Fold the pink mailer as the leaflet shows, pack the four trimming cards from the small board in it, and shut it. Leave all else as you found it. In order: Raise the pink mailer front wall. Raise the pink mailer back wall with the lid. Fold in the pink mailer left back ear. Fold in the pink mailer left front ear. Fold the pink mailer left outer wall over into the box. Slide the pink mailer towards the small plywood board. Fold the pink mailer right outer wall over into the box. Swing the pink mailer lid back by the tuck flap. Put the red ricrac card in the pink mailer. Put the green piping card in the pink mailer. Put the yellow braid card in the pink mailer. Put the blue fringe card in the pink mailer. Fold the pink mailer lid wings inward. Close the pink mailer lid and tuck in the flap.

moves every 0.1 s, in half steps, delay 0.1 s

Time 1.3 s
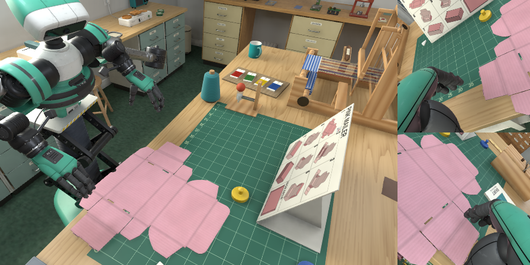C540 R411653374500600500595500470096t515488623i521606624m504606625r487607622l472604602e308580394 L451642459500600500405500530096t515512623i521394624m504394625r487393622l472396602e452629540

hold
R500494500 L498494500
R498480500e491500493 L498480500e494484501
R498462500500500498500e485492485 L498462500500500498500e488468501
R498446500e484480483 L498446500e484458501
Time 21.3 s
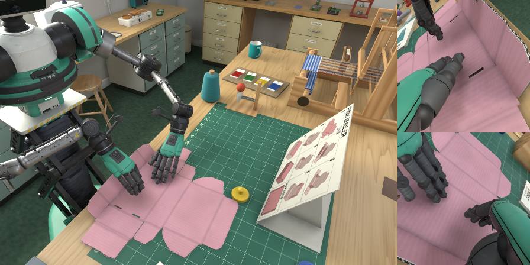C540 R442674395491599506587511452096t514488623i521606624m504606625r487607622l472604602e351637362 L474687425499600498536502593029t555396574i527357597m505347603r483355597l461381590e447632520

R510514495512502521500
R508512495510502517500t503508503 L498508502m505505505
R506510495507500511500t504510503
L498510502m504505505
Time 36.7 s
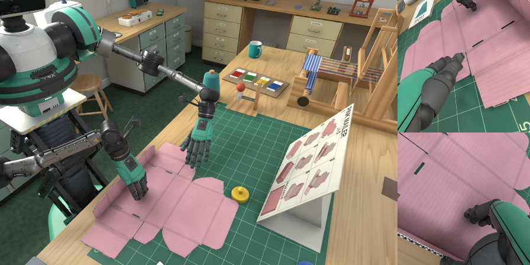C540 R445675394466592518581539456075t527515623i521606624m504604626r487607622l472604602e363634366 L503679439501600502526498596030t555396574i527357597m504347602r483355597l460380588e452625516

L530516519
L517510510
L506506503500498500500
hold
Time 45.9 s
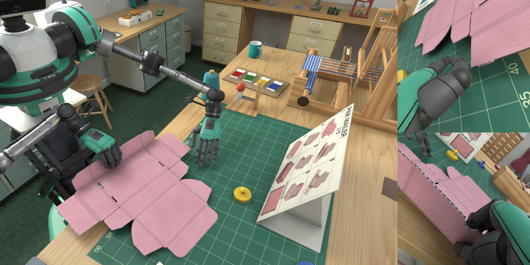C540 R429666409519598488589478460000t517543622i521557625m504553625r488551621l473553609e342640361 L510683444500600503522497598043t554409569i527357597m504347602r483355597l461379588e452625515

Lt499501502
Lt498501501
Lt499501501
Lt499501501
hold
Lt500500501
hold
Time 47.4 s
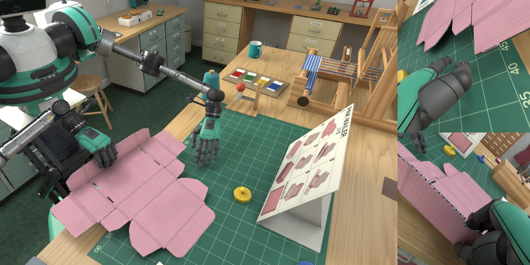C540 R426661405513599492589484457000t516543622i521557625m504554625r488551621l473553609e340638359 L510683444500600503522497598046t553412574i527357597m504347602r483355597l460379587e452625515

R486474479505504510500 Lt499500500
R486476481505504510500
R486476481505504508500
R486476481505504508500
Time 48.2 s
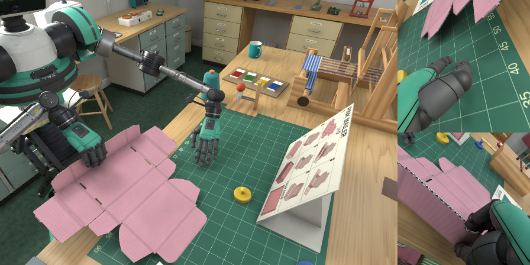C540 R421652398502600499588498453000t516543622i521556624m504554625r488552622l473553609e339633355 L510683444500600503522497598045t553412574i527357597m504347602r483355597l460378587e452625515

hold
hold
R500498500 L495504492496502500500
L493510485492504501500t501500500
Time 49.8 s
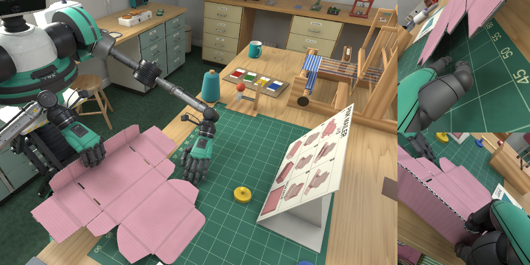C540 R421652397501600499588498453000t516543622i521556624m503554625r488552622l473553609e338632354 L500691421495599484532516593046t552412574i527357597m504347602r483355597l460378587e449629500

L486502453
L484502455498502500500t501500500
L487500463
L492500475500502500500
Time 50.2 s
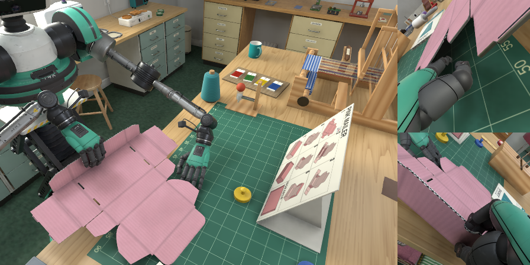C540 R421652397501600499588498453000t516543622i521556624m503554625r488552622l473553609e338632354 L497691412494598484534517592046t553412575i527357597m504347602r483355597l460378587e448628492

L497500486
Lt499500500
hold
hold
R500506502 L502498504t501500500
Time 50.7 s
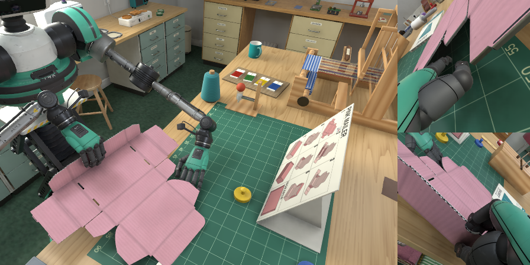C540 R421652397502600499588498452000t516543622i521556624m503554625r488552622l473553609e338632354 L496692409494598484535517592045t552412575i527357597m504347602r483355597l460378587e448627488

R501512506m501491495 L505496506t501500500
R501520512498498498500 L511494511
R503526516498498496500 L513492515500498500500
R503530516498500496500m502492496r500497499 L514492519
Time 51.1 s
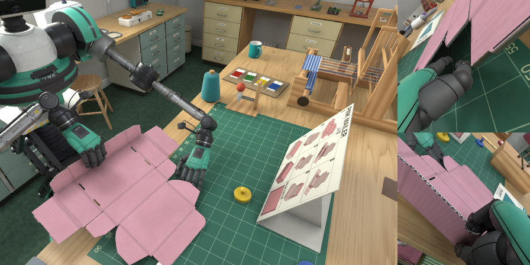C540 R421654398502600499588498453000t516543622i521556624m503553625r488552622l473553609e338633355 L497691410494598484535517592045t553412575i527357597m504347602r483355597l460378587e448626488

R503530516498500496500 L512492519
R503528516498500496500 L512490521t499500500
R503530516498498496500 L510490521t501500500
R505530516 L508490521t500501500
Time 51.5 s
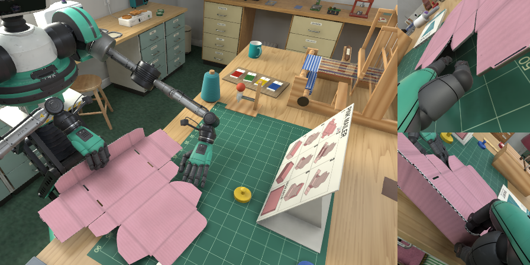C540 R422660402505600497588494453000t516542622i521556624m505553625r488550621l473553609e338635357 L500690414495599484534517593045t553412575i527357597m504347602r483355597l460378587e449626490

R505530516498500496500 L508492519500498500500
R505530516498500496500m500494497r500499499 L510492521t499500500
R503530516 L508492521
R505530516500498496500 L508490521
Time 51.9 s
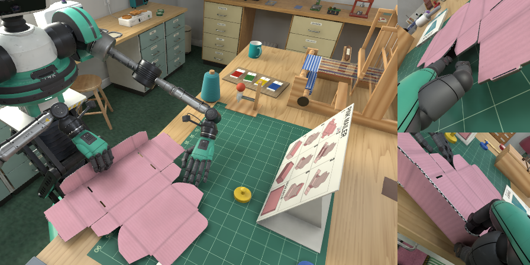C540 R423666405507600496588492454000t516542622i521557625m505553625r488549621l473553609e338638359 L502688418495599484533517593046t553413575i527357597m504347603r483355597l460378587e450626494

R505530516 L506492520
R503532516498500496500e501508508 L504494522t501500500
R503530514498500496500 L502494524
R505528514498498496500r500500501 L500492524500498502500
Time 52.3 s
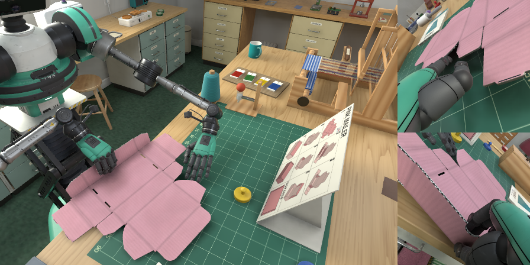C540 R424673408510599495588489454000t516542622i521557625m505553625r488549620l473553609e338641361 L503687423495599484533517593045t553412575i527357597m504347603r483355597l460378587e450627498

R505530514 L502492524t499500500
R503524512498500498500 L502494518
R503518510 L501496514
R501508506500500498500 L499498506
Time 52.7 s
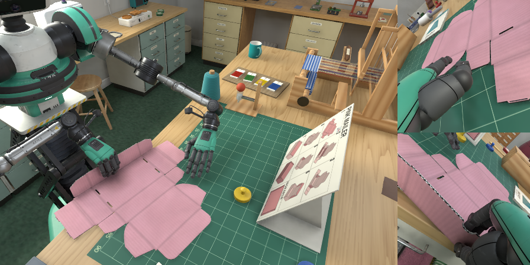C540 R425678410511599493588487455000t516542622i521557625m505553625r488549621l473553609e338643363 L504685427494599484532517593045t553412575i527357597m504347602r483355597l460378587e450627503

R500504502
Lt501500500
hold
hold
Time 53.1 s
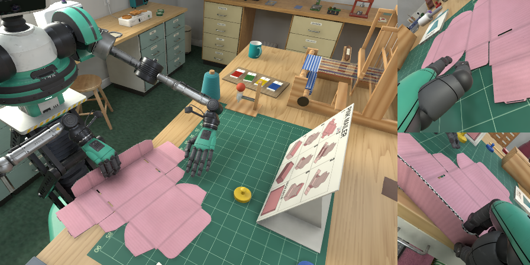C540 R426679411513599493588486455000t516542622i521557625m505553625r488549621l473553609e338643364 L504685428494599484532517593046t552412575i527357597m504347602r483355597l460378587e450628504

R500492496502496502500 L502500504t500500499
R499484494502494502500 L505500510
R501474490502490504500 L509500515
R501470490502486504500 L512500517
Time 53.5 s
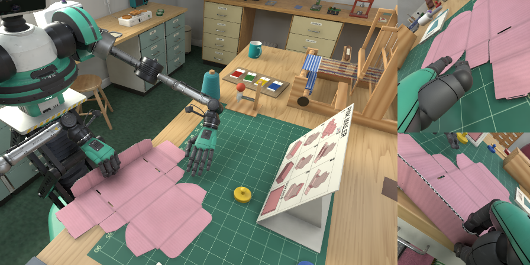C540 R425678410512599494589487457000t516542622i521557625m505553625r488549622l473553609e337642363 L504685429494599484532517593045t553412574i527357597m504347602r483355597l460378587e450628504

R501466488503486506500 L512500519t500500501
R501466490502488504500 L512502521
R499464490502490504500 L512504523
R501466490502490504500 L512504523
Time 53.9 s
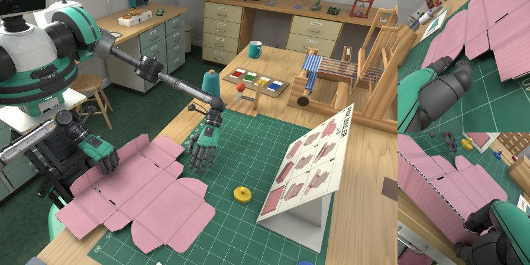C540 R425671408509600497593491465000t516542622i521557625m505553625r488549622l473553609e337638359 L507686433494598484532517593046t553412575i527357597m504347602r483355597l460378587e451627504

R501464490503490506500 L512504521500502498500
R501466490501490506500e506476483 L512504521t500500499
R499464490500490504500 L510504519
R499466490500492504500r500501500 L510504521t501500500
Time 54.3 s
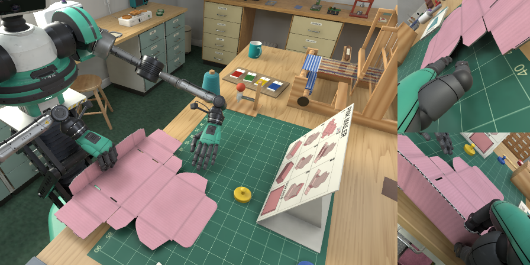C540 R425664406506600498596494471000t516542622i521557625m505553625r488550622l473553609e337634356 L509687437495598483533517593045t553412574i527357597m504347602r483355597l460378587e451626504

R501464492502492504500 L508506521t501500500
R501464492502492504500 L508508521t499500500
R501464492500494504500r500499499 L508510519t499500500
R499466492500496504500 L508512517
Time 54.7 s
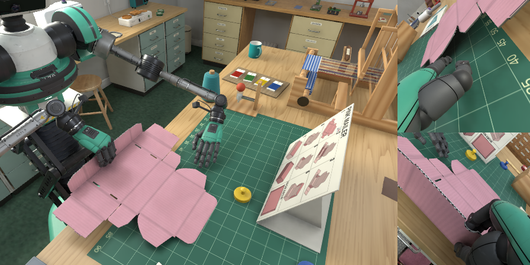C540 R425657404503600500597497477000t516542622i521557625m505553625r488550622l473553609e338631354 L511688442495598484533517593045t553412574i527357597m504347602r483355597l460378587e452625504

R501472494500496502500 L505510516
R500480496 L505506512
R500488498 L503502506t501500500
hold
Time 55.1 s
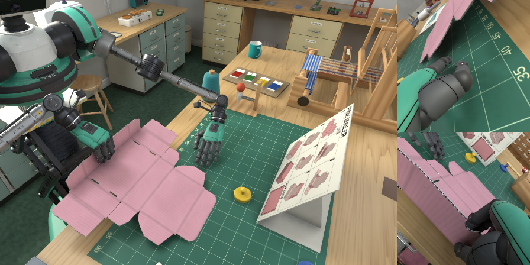C540 R426652403502600500598498479000t516543622i521557625m505553625r487550621l473553609e340629353 L512690444495598483533517593045t553412574i527357597m504347602r483355597l460378587e452624502

Lt499500500
Lt499500500
hold
Rt499516493r500500501 L496502498498498502500
L491504493
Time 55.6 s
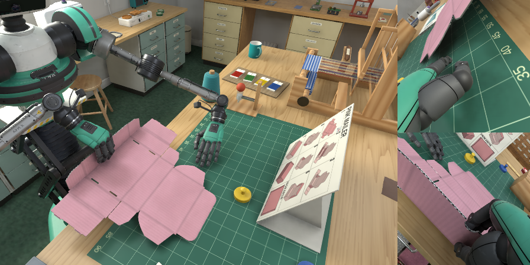C540 R426652403502600500598498479000t516543622i521557625m505553625r487550621l473553609e340628353 L512690444495599484533517593045t552412574i527357597m504347602r483355597l460378587e452624502

Rt499515493r500498499 L482508484496496502500t501500500
Rr500499499 L475508472494494503500e489528535
Rr500501500 L469510467492492503500
L468508463492492503500
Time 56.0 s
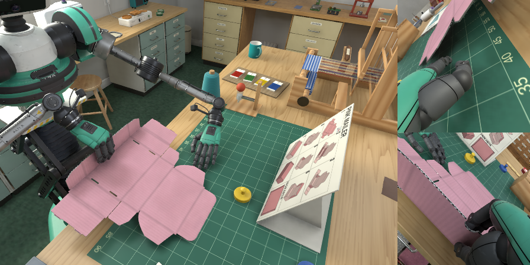C540 R425652403502600500598498479000t516543622i521557625m505553625r487550621l473553609e340628353 L508692440494598481529520593045t553412574i527357597m504347602r483355597l460378587e451627505

Rr501499499 L470506463494494503500t499500500
L474504460494494503500
L476504458496494500500
Rr500501501 L476504458496494500500t501500500
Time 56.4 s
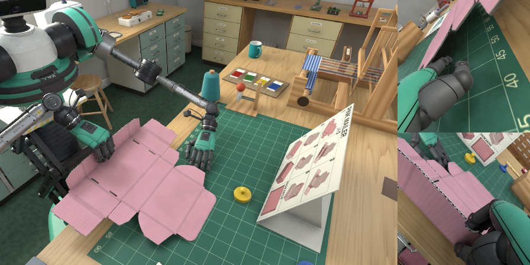C540 R426652403502600500598498479000t516543622i521557625m505553625r488550621l473553609e340629353 L503693432493597476524525594045t552412574i527357597m504347602r483355597l460378587e448632509

L479502464
Rr500499500 L483500471498498500500t500501500
L492498481t499500500
hold
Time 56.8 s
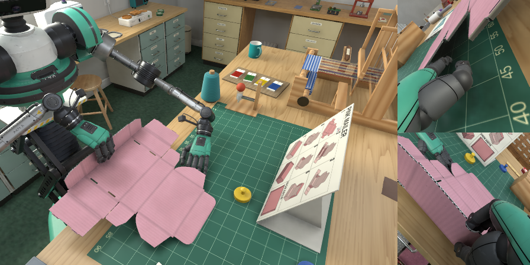C540 R426652403502600500598498479000t517543622i521557625m505553625r488550621l473553609e340629353 L499693425493597475522526594046t553412574i527357597m504347602r483355597l460378587e447634508

L500498498
hold
Lt501500500
R500500500
R500506500500498500500 L500498498t500500499
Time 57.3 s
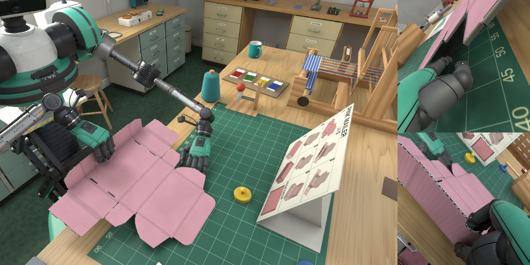C540 R426652403502600500598498478000t517543622i521557625m505553625r488549621l473553609e340629353 L499693425493597475522526594045t552412575i527357597m504347602r483355597l460378587e447635508

R498514500 L502498498
R498522500500496498500 L504496498
R498528500500496496500e480500498 L504494498
R496532500500496496500 L504492496t500500501
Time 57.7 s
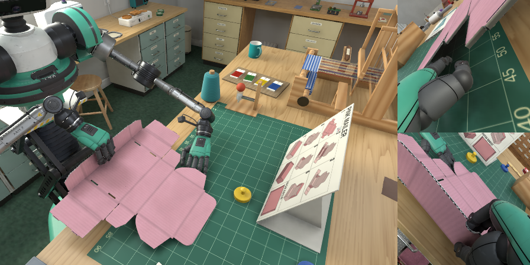C540 R425655403502600500598498480000t517543622i521557625m505553625r488549621l473553609e338629353 L499693424493597475522526594045t552412574i527357597m504347602r483355597l460378587e447634507

R496534502500496496500 L504492496t501500501
R496534502500496496500 L504494498t500500501
R498534502500496496500 L504494500
R498532500m500496498 L506494497500498500500
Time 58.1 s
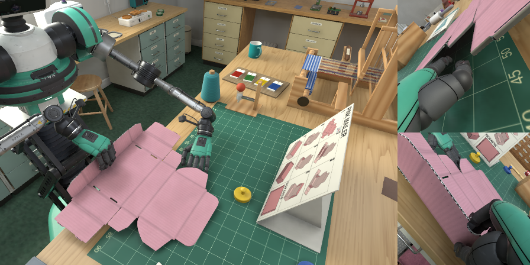C540 R425661403505600499598495482000t517542622i521557625m505552625r488549621l473553609e334630353 L500692424493597475522526594045t553412575i527357597m504347602r483355597l460378587e447633506

R498532500498498498500 L506494497
R498532500498498496500 L506492497t500500499
R498534500500498496500 L506492497
R498534500500498496500 L506494497t501500500
